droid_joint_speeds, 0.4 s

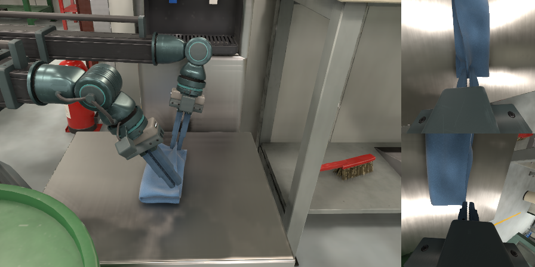R joints 52 13 16 4 -59 -99, 398 -598 489, 36 -37 -86, 61 -61 51, 4. L joints -50 221 226 14 -102 -83, 518 -481 468, -32 0 -95, -67 71 23, 5. Torso joints 205. Camera 56 -971 909, 64 57 -52, 68 -74 3

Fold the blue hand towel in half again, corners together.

[0.00, 0.000, 0.000, 0.00, 0.00, 0.00, 0.91, -0.02, -0.014, -0.014, -0.06, 0.13, -0.01, 0.76, 0.000]
